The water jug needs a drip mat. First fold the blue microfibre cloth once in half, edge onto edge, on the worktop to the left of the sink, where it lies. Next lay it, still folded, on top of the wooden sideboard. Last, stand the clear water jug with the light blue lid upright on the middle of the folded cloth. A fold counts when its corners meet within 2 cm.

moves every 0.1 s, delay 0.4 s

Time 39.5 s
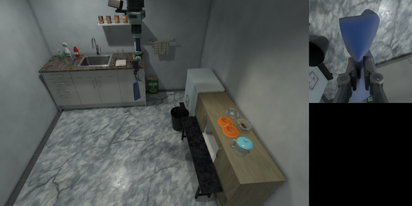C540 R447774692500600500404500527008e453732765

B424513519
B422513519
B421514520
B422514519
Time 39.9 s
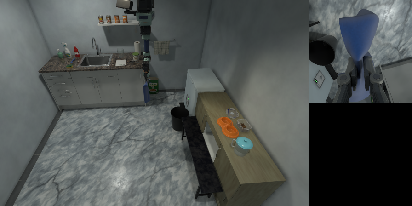C540 R479774679500600500402500522008e482732753

B423514519
B424513519
B425513519
B426513518
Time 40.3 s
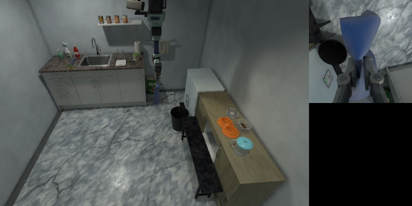C540 R514774668500600500401500516008e513732742

B429512518
B430512518
B432512517
B434512516
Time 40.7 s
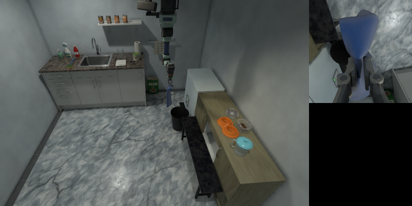C540 R548774659500600500401500511008e543732732

B438511515
B441510515
B444510514
B449509513
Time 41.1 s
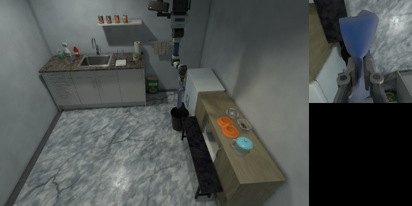C540 R580774652500600500400500506008e570732725

B453508512
B457508511
B462507509
B466506508
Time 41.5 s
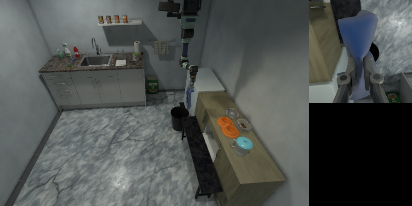C540 R607774648500600500400500502008e593732721

B470505507
B476505506
B481504505
B486503504
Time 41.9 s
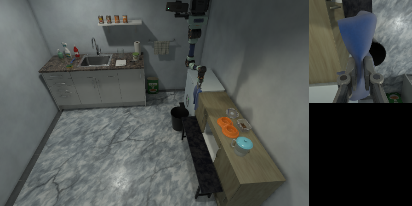C540 R626774645500600500400500499008e609732718

B491501502
hold
hold
hold
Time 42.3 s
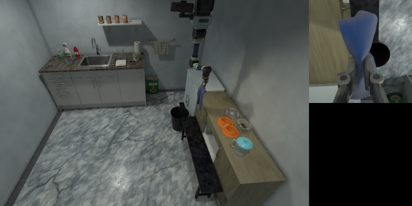C540 R637774644500600500400500497008e618732717

hold
hold
hold
R500501500
